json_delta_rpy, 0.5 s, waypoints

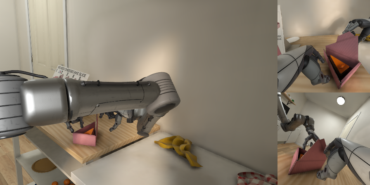R 678 -37 93, -8 60 -80, 13 80 59, 45, tips 12 9 134, 16 93 136, 7 47 80, -11 43 71. L 617 98 53, 1 -50 -86, -100 -3 0, 29, tips 13 -19 134, 17 -82 135, 6 -47 80, -11 -43 72. Base. Camera -119 -633 527, 85 45 -27, 48 -87 6

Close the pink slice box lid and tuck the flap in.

{"right": {"position": {"x": -16.6, "y": 12.8, "z": -1.2}, "rotation": {"roll": 0.1, "pitch": -0.8, "yaw": -0.2}, "thumb": {"thumb_x": 0.2, "thumb_y": 0.6, "thumb_z": 0.0}, "index": {"index_x": 0.0, "index_y": -0.4, "index_z": 0.0}, "middle": {"middle_x": 0.0, "middle_y": 0.1, "middle_z": -0.5}, "ring": {"ring_x": 0.0, "ring_y": 0.0, "ring_z": 0.1}}, "left": {"position": {"x": -0.2, "y": -14.5, "z": -3.4}, "rotation": {"roll": 0.0, "pitch": 0.0, "yaw": 0.5}, "thumb": {"thumb_x": -0.2, "thumb_y": 0.3, "thumb_z": 0.0}, "index": {"index_x": 0.0, "index_y": 0.3, "index_z": 0.1}, "middle": {"middle_x": 0.4, "middle_y": 0.0, "middle_z": 0.1}, "ring": {"ring_x": 0.5, "ring_y": 0.0, "ring_z": 0.1}}}
